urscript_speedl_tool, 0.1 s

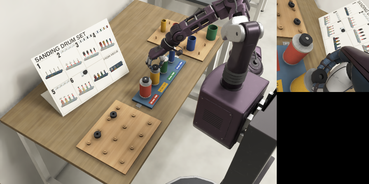R 76 985 1043, 0 100 0, -99 1 -14, 24, tips 12 21 104, 20 58 105, 5 57 105, -8 36 47, -18 35 43. Base. Camera 1107, 0 74 67, 100 0 0

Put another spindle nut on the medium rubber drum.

speedl(in_tool([0.011, 0.001, 0.006, 0.01, 0.01, 1.25]), a=5)
rq_move(225)
set_thumb([0.000, 0.000, 0.000])
set_index([0.000, 0.000, 0.000])
set_middle([0.000, 0.000, 0.000])
set_ring([0.000, 0.000, 0.000])
set_little([0.000, 0.000, 0.000])
set_base([0.000, 0.000, 0.00])
